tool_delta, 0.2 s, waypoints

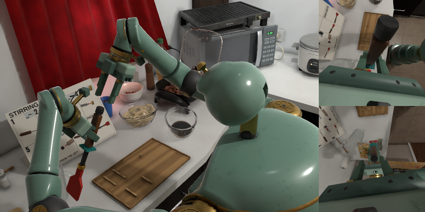R -203 452 845, -45 86 -23, 77 24 -60, 45. L -260 569 806, 24 86 46, 71 17 -69, 26. Base. Camera 1801, -4 51 86, 100 8 0

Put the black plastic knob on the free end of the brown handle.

R500502501498502498497 L500500500500500500474 B500500500
